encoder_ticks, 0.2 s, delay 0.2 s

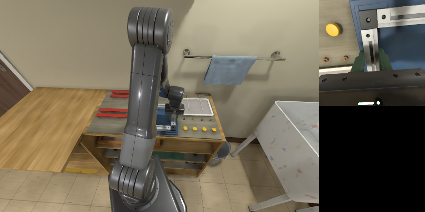R joints 38 40 105 3 30 -15, 356 -305 835, 8 -3 -100, 43 90 0, 29. Torso joints 443. Base. Camera -94 -31 1486, 65 -26 -72, -37 -93 0
2477,2506,3244,2078,2386,1882,29,443,0,0,2048

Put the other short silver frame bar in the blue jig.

2473,2521,3232,2062,2409,1899,0,443,0,0,2048
